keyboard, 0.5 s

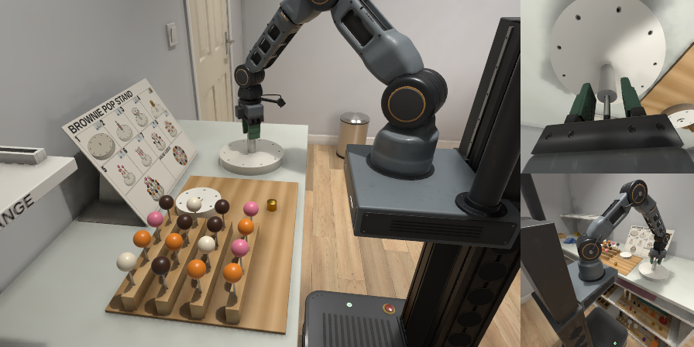R -35 436 1017, 0 100 0, 38 0 -93, 42. Base. Camera 539, -1 50 86, 100 1 0

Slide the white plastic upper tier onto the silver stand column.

> a9 r60 s21 x4
